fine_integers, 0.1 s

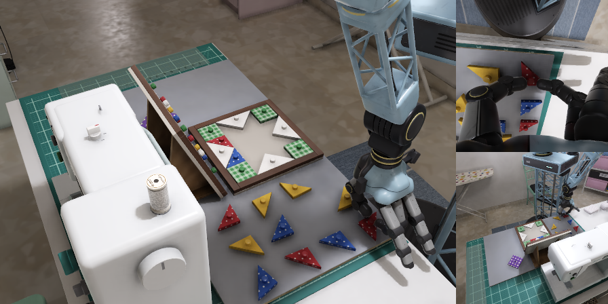R 105 317 39, -7 3 -100, -90 44 8, 16, tips 0 -21 158, 30 125 157, 0 18 160, -30 125 156. Camera 7 1019 863, 41 -60 -69, -84 -55 -2
10548,31696,3948,16422,-26260,-977,1614,0,-2107,15798,3034,12485,15690,0,1837,16006,-3034,12463,15649

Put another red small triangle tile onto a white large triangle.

10564,31681,3677,16428,-26265,-991,880,0,-1710,15796,3034,12502,15678,0,1343,16003,-3034,12468,15642
